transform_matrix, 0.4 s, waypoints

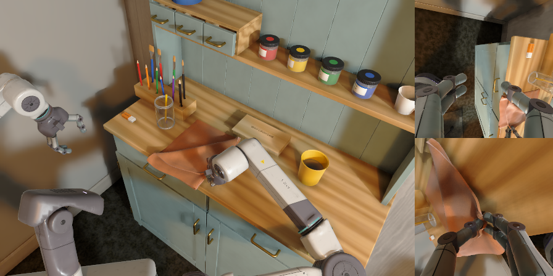R 591 -358 850, 53 12 -84, -82 -17 -55, 0, tips 0 -10 147, 12 6 148, -12 6 148. L 699 75 961, 24 -25 -94, 66 -67 34, 61, tips 0 39 145, 12 -38 147, -12 -39 147. Camera -78 -240 1727, 68 -11 -72, -14 -99 2
right matrix: 0.206 -0.820 0.533 0.591 -0.979 -0.170 0.116 -0.358 -0.004 -0.546 -0.838 0.850; gripper: 0.000; thumb: 0.000 -0.010 0.147; index: 0.012 0.006 0.148; middle: -0.012 0.006 0.148
left matrix: 0.712 0.660 0.241 0.699 0.702 -0.668 -0.246 0.075 -0.001 0.344 -0.939 0.961; gripper: 0.061; thumb: 0.000 0.039 0.145; index: 0.012 -0.038 0.147; middle: -0.012 -0.039 0.147

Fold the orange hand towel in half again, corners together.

right matrix: 0.206 -0.820 0.533 0.591 -0.979 -0.170 0.116 -0.358 -0.004 -0.546 -0.838 0.852; thumb: 0.000 0.004 0.141; index: 0.012 -0.003 0.143; middle: -0.012 -0.003 0.143
left gripper: 0.060; index: 0.012 -0.039 0.147; middle: -0.012 -0.038 0.147
